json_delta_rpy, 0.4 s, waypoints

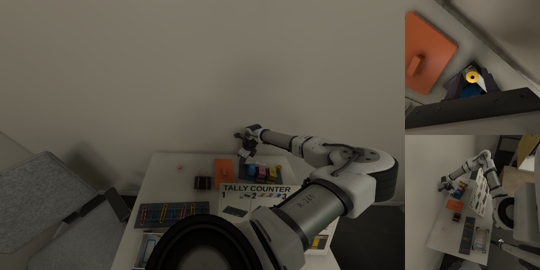R 705 -224 43, 1 0 -100, 77 -64 1, 42. Base. Camera 251 2 695, 71 2 -71, 2 -100 0

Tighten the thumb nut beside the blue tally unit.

{"arm": {"position": {"x": -0.9, "y": -1.0, "z": -1.0}, "rotation": {"roll": 0.1, "pitch": 0.5, "yaw": 17.9}}, "base": {"forward": -0.1, "left": 0.0, "turn_left": 0.0}}
